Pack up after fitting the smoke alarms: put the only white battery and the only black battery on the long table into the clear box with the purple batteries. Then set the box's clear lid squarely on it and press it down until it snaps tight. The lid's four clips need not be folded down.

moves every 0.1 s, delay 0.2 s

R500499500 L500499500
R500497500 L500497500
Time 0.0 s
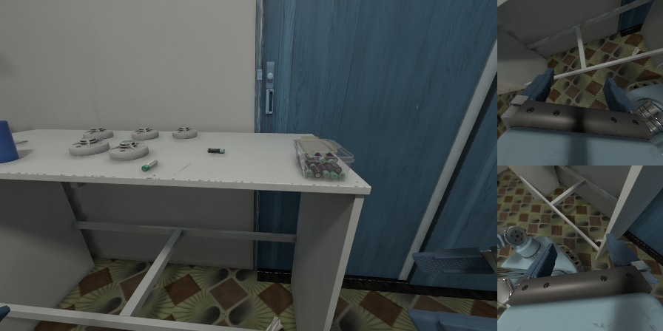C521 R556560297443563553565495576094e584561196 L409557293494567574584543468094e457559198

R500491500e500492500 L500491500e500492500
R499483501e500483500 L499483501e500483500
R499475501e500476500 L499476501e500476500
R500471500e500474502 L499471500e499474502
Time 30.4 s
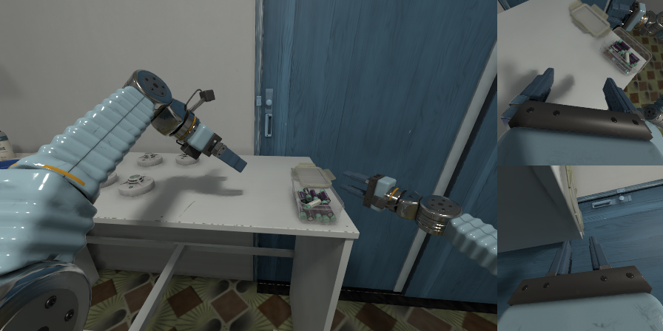C521 R578565394445500584500400500035e622577267 L488539365563567540554500416094e449538271

hold
R492499505
R485499511500500500503
R479499515
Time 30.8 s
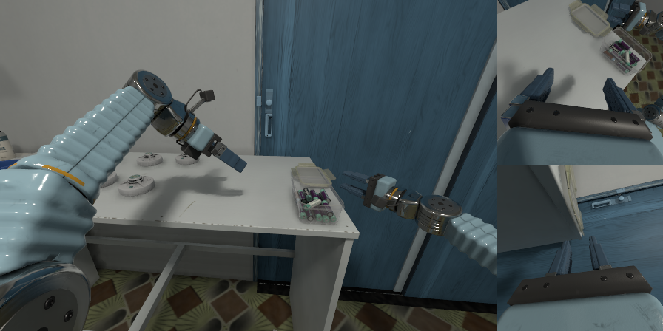C521 R578565394445500584500400500035e622577267 L488539365563567540554500416094e449538271

R480498515
R483498512500500499496
R487498509500500500495
R490498506
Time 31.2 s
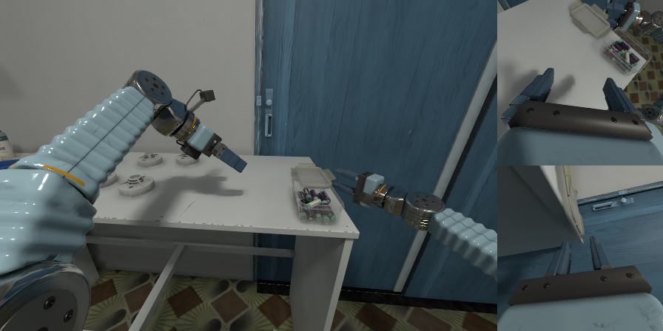C521 R571565400445500583500400500038e619577274 L488539365563567540554500416094e449538271

R491498505
R494498503
hold
R499498499
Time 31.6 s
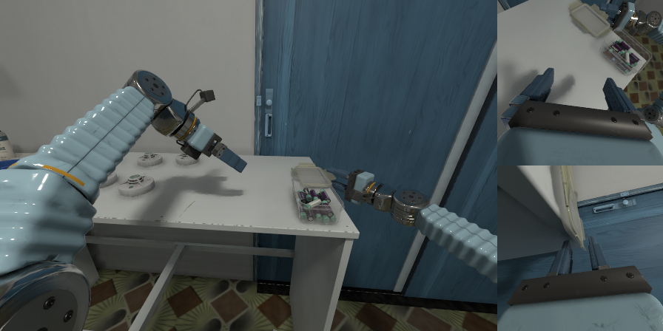C521 R567565403445500583501400500033e617576276 L488539365563567540554500416094e449538271

R499498499500500499467
hold
hold
hold
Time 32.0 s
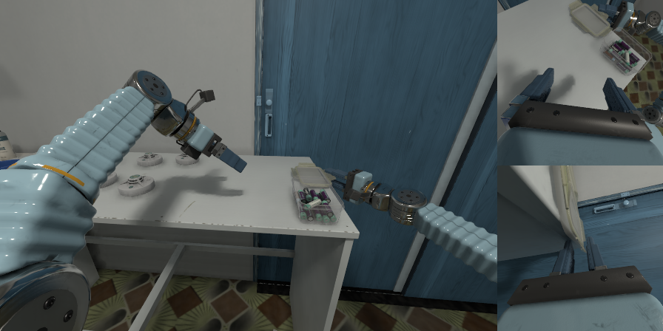C521 R567565403445500584500400500012e617576276 L488539365563567540554500416094e449538271

hold
hold
R499487499
R499475498
R497464496
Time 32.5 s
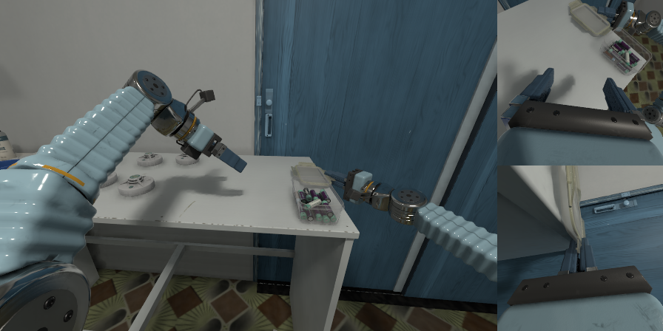C521 R567565403445500583500400500009e617575276 L488539365563567540554500416094e449538271

R497462491500501499500
R493468479500501497500
R489477467499500495500
R485486459498500494500
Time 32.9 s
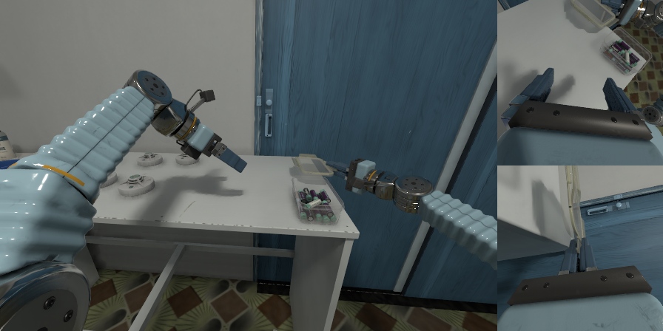C521 R566552401445501584499400500009e611566273 L488539365563567540554500416094e449538271

R484490457498499494500
R484492456498499494500
R484493456498499493500e489485461
R483493456498499493500
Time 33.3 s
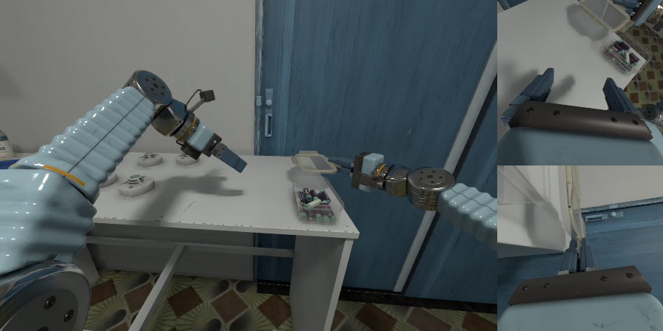C521 R561547386446507584491400502009e607558257 L488539365563567540554500416094e449538272

R483493456498499493500
R485493458498499494500
R486493461498500494500
R489494469498500495500
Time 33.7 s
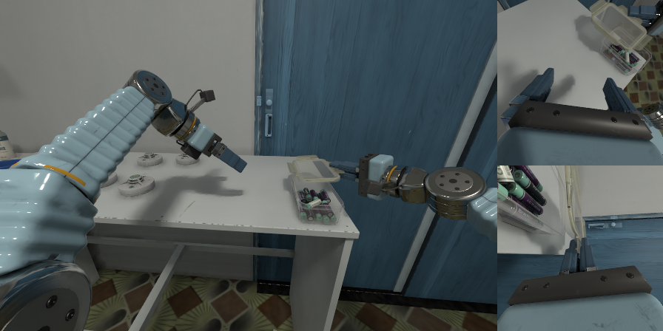C521 R555545369446514583482402505009e602553242 L488539366563567540554500416094e449538272

R492495478499499496500
R496496487
R498497493
hold
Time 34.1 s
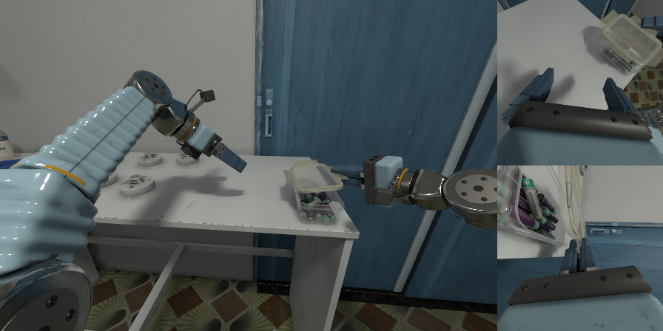C521 R552544359447519583476403507009e601553235 L488539366563567540554500416094e449538272

hold
hold
R499502498500501499500
R499505498499501499500
R499507497499500498500
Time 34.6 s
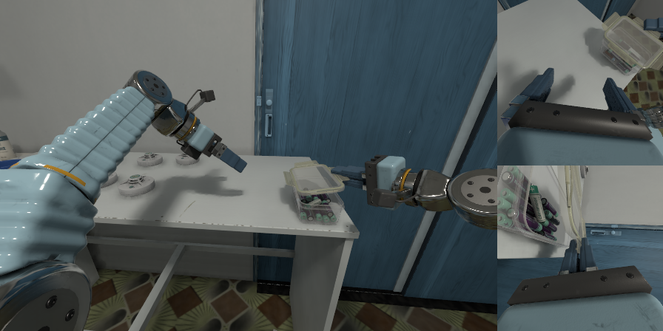C521 R551543358447519582476403507009e601553234 L488539366563567540554500416094e449538272

R499506497
R499503496500500499500
R499500496
R500499496501500500500
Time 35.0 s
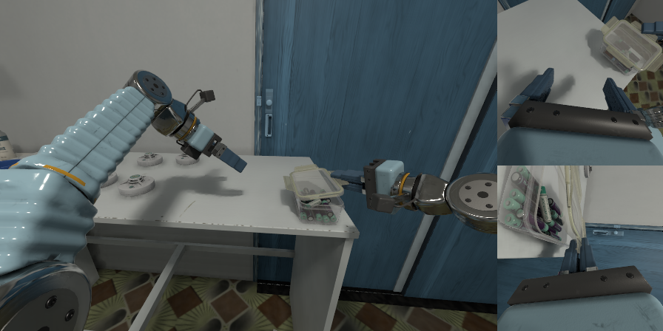C521 R551547357447521582474404508009e601553233 L488539366563567540554500416094e449538272

R501500497502500500500
R502501497503500500500
R501501497504500499514
R501500497503500499506
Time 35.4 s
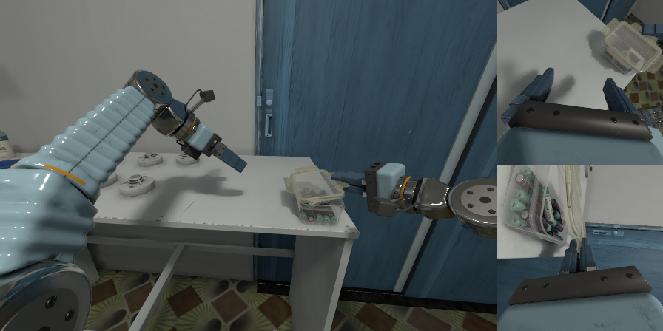C521 R552547356448519583474404506009e602554232 L488539366563567540554500416094e449538272

hold
hold
R500498499
R504498499
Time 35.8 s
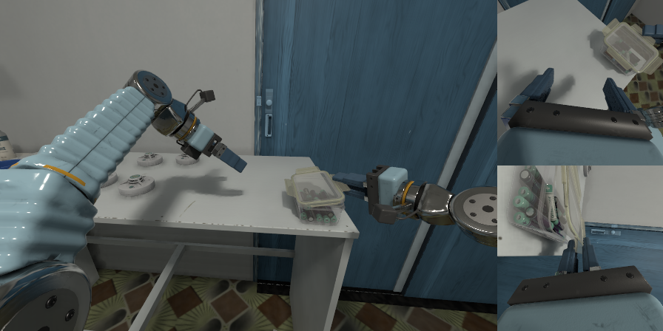C521 R552548355448517584473404503015e603555231 L488539366563567540554500416094e449538272

R508498499
R510498498
R508498498
R505499498
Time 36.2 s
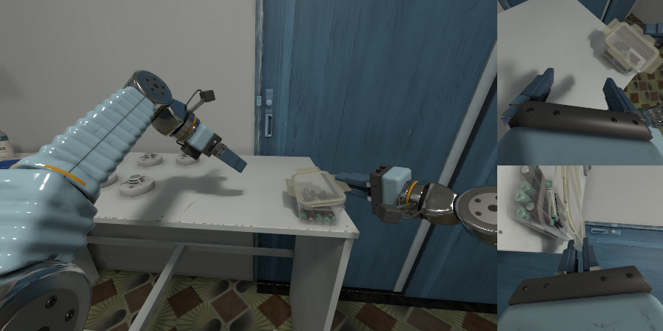C521 R555547355448517584473404503015e604556231 L488539366563567540554500416094e449538272

hold
hold
hold
R499498500500500500485
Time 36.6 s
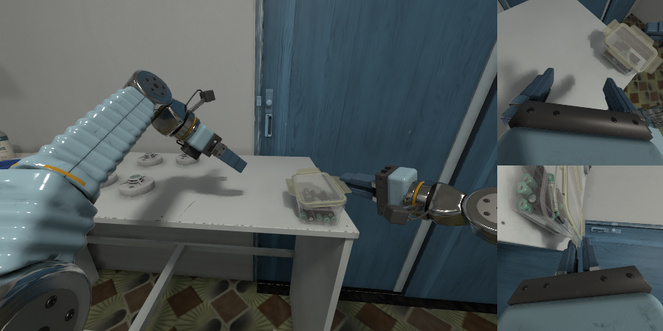C521 R556548355448517584473404503015e605557230 L488539366563567540554500416094e449538272

hold
R499498499
hold
R500499499
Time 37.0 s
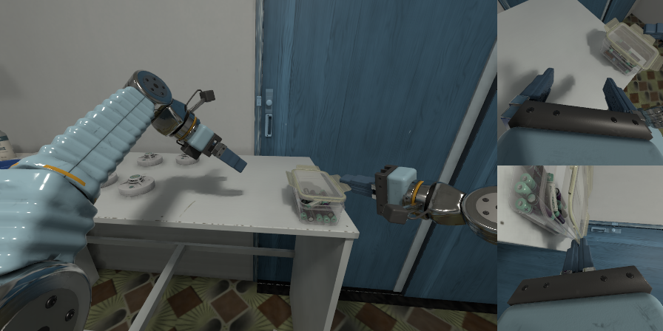C521 R556547355448517584473404503003e604557231 L488539366563567540554500416094e449538272

R502501499
R503503499
R503504498
R502505499
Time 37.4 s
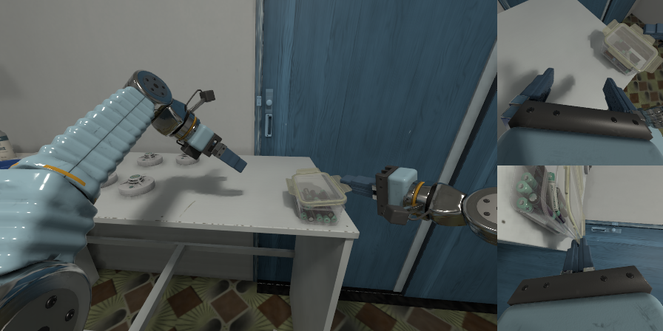C521 R557548355448517584473404503003e605557230 L488539366563567540554500416094e449538272

R501505499
R500503499500500500515
R500501499500500500510
hold
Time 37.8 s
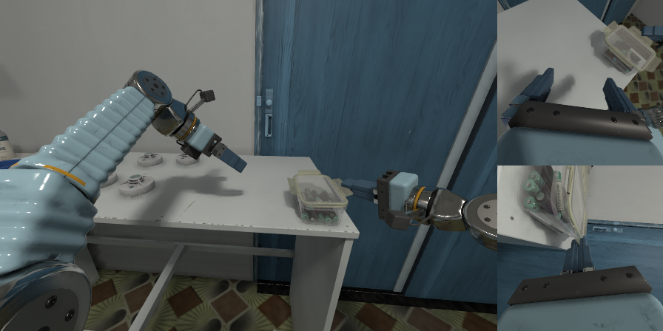C521 R558551355448517584474404503004e606558230 L488539366563567540554500416094e449538272

hold
R504497496
R514494492499500500500
R518487490495501499496
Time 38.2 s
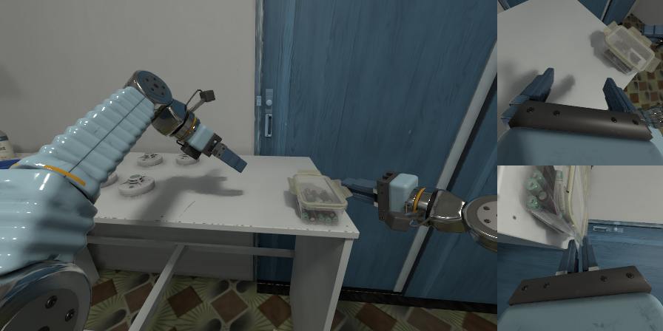C521 R558551355448517584474404503013e606558230 L488539366563567540554500416094e449538272

R512480494489502497500e483485502
R500477498484502495500
R493477500481503495500
R484481501480503495500
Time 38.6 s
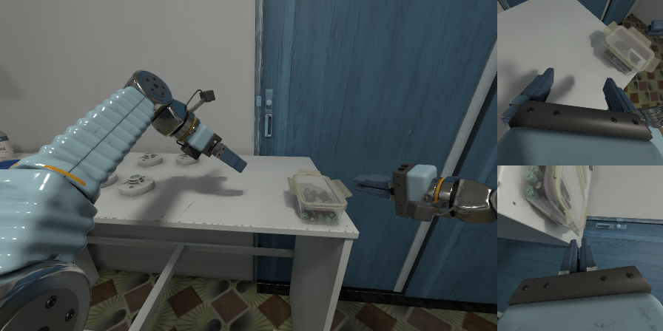C521 R563545353450529582471406516008e601554230 L488539366563567540554500416094e449538272

R471488502480504495500
R459494504480503495492
R454497504481503495500
R457501504484503496500
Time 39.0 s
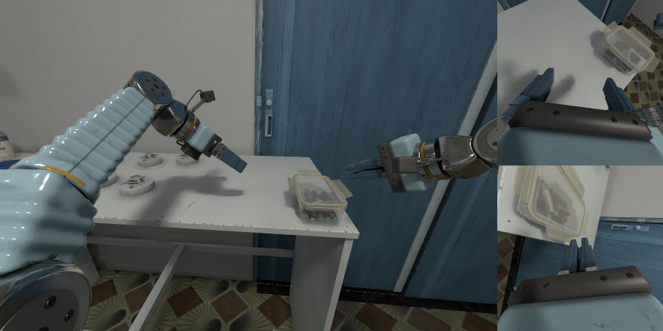C521 R554540353456553573466416542008e588545240 L488539366563567540554500416094e449538272

R466507504488502497500
R478513504492501498500
R488515503
R495513501
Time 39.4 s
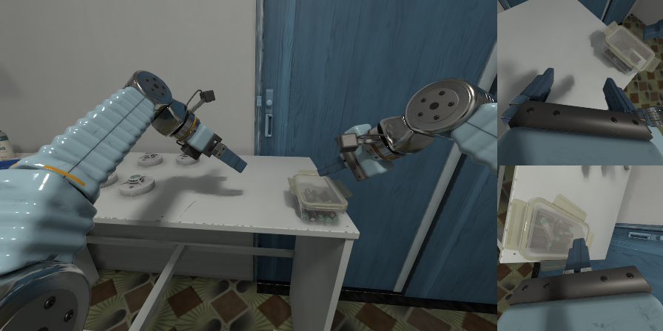C521 R541543355461567563464426557000e579541250 L488539366563567540554500416094e449538272

R499507500
R500502500
hold
hold
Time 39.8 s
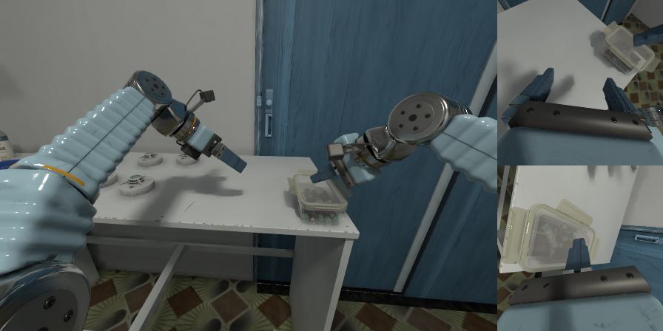C521 R539547356461568562464427558000e580541250 L488539366563567540554500416094e449538272

hold
R499499499
hold
R500501499
R500503499
R500505499
R500505499
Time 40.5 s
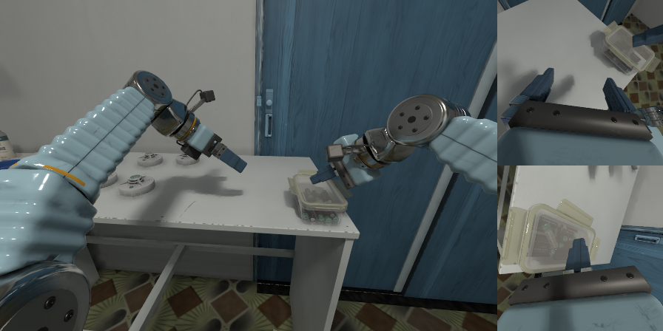C521 R539548356461568562464427557000e580541249 L488539366563567540554500416094e449538272

R500504499
R500504499
R500504499
R500505499
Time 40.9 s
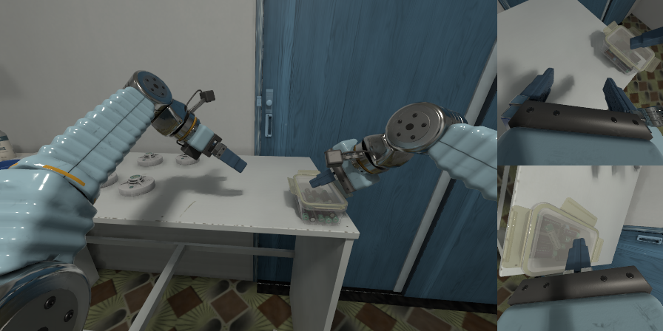C521 R539550356461568562464427557000e581541248 L488539366563567540554500416094e449538272

R500507499
R500509499
R500510499
R500498499499500500500
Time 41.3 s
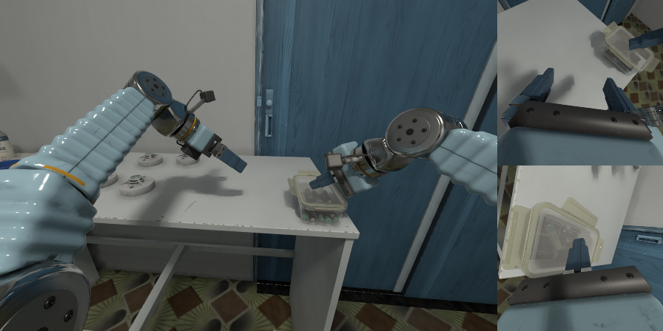C521 R539551356461567563464425556000e582542248 L488539366563567540554500416094e449538272

R500498499498500499500
hold
hold
hold
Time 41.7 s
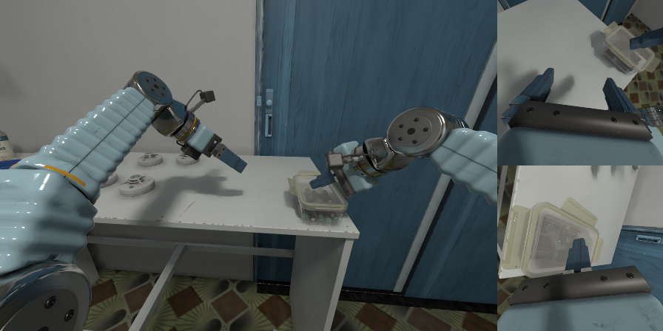C521 R539550356461567563464426557000e581542248 L488539366563567540554500416094e449538272

hold
R500489499498500499500
R500477498498500499514
R503468493499500500509
R507467486499500500526
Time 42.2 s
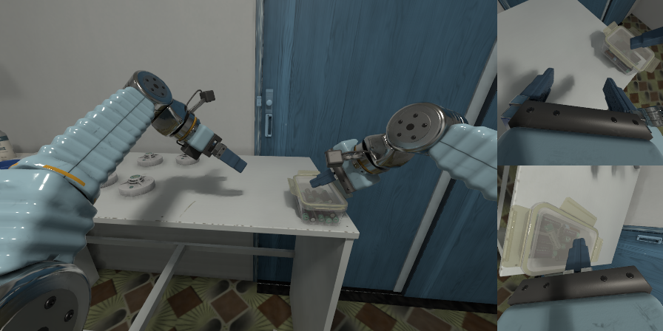C521 R539547356461569562463427558006e579541250 L488539366563567540554500416094e449538272

R514468475
R519471467500500500540
R522475464500500500540
R520478468500500500540
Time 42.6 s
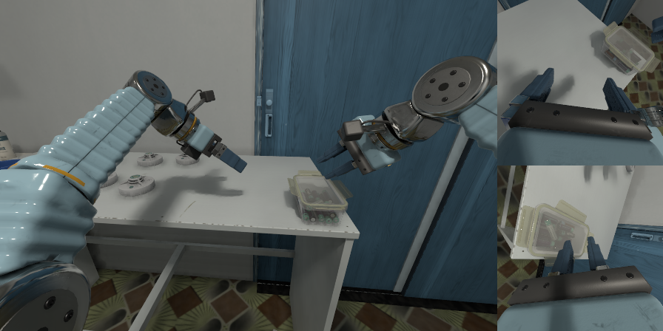C521 R544535348461569561464428559043e580541248 L488539366563567540554500416094e449538271

R515483475500500500536
R510487482
R505493490
hold
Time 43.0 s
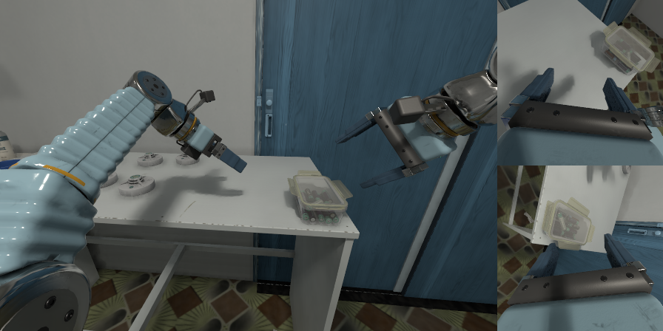C521 R551529338461569562464427558094e583543244 L488539366563567540554500416094e449538272

hold
R499499499
hold
hold
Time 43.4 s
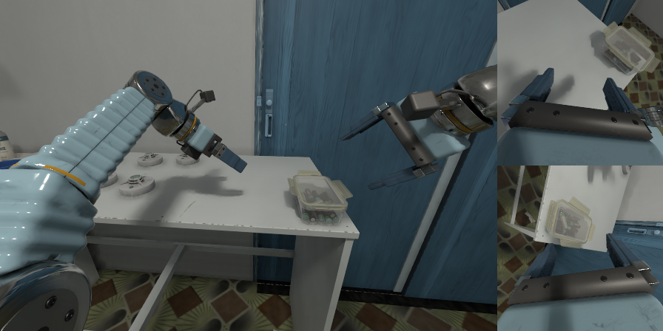C521 R551528337461569561464427558094e583543244 L488539366563567540554500416094e449538272

hold
hold
hold
hold
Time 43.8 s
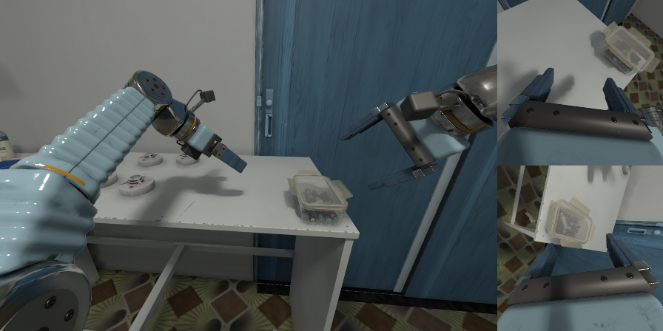C521 R551528337461569561464427558094e583543244 L488539366563567540554500416094e449538272

hold
hold
hold
hold
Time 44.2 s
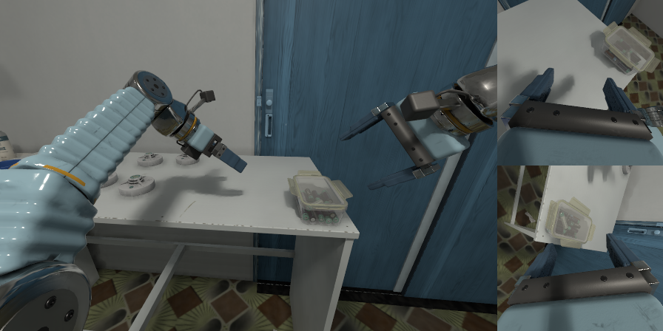C521 R551528337461569561464427558094e583543244 L488539366563567540554500416094e449538272

done
